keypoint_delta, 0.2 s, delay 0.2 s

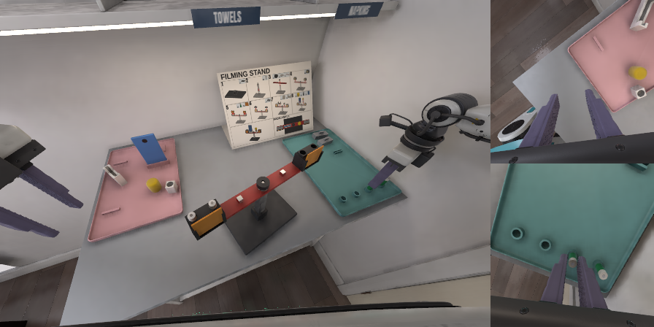R 430 441 314, 0 100 0, 82 0 57, 18. L -352 299 133, 0 100 0, 14 0 99, 45. Base. Head -3 48. Camera 1355, 0 74 67, 100 0 0

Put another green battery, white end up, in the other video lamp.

R500500500507500505492500494 L500500500 B500500500
